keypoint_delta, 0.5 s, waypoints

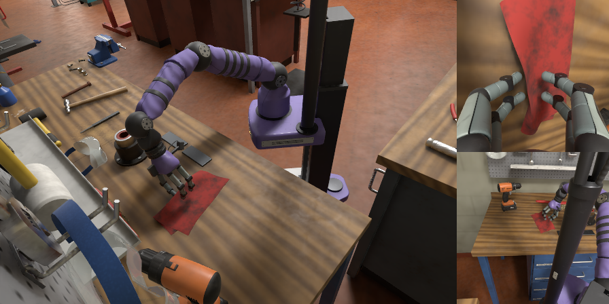R -226 710 594, 31 92 -22, 75 -38 -54, 29, tips 18 -23 146, 18 21 146, -18 21 146, -18 -21 146. Camera 1618, -7 68 73, 99 11 0

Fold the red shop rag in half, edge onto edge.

R507468469443505539459526527t500497501i500505501m500504501r500495500
